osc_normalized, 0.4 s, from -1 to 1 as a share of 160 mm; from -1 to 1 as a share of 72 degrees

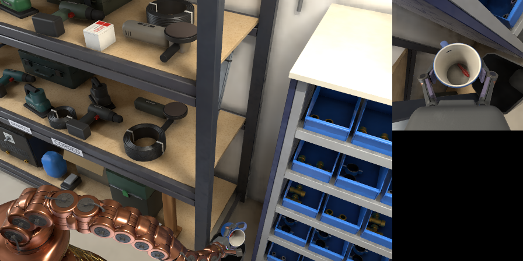R 538 -623 511, 92 -20 -33, -39 -41 -83, 77. Camera -325 -869 1919, 66 34 -67, 47 -88 1

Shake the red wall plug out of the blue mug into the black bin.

[0.020, 0.024, -0.010, 0.103, -0.027, -0.034, -0.41]
